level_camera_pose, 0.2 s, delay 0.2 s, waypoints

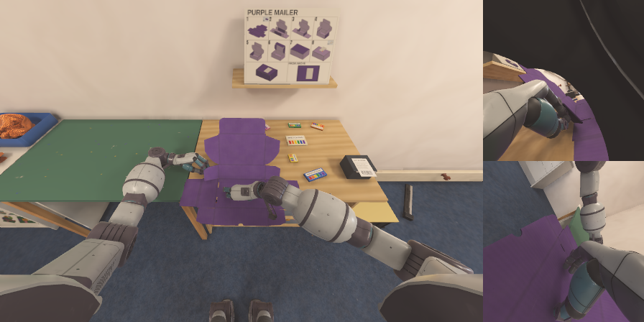R -6 722 405, -6 84 53, -100 -6 -1, 81, tips 16 9 153, 28 111 154, 6 110 155. L -188 709 518, 70 68 -21, -71 67 -20, 0, tips 21 -55 152, 31 -65 154, 6 -61 152. Base. Head 0 50. Camera 1544, 0 77 64, 100 0 0
R498681351494584553400494499081t500500500i500500500m500500500 L453677379570568479429567480000t500500500i500500500m500500500 B500500500 E500500

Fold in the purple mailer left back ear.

R499683352495585553400495500082t505498501i501497501 L462671367570571495429570497000t504472486i497521490m501508496 E501500
